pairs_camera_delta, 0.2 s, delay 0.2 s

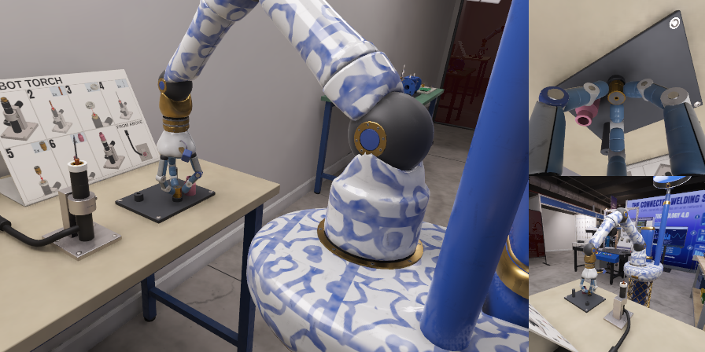R -215 28 950, -7 92 39, -99 -9 3, 20, tips 0 -20 144, 15 9 144, -15 9 144. Camera 450, 7 -92 -38

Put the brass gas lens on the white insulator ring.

position x=+0 y=+1 z=+1 rotation rx=+0.0 ry=+0.0 rz=+0.1 grip=+14 thumb thumb_x=+0 thumb_y=-4 thumb_z=+2 index index_x=+6 index_y=+3 index_z=+3 middle middle_x=-6 middle_y=+4 middle_z=+3
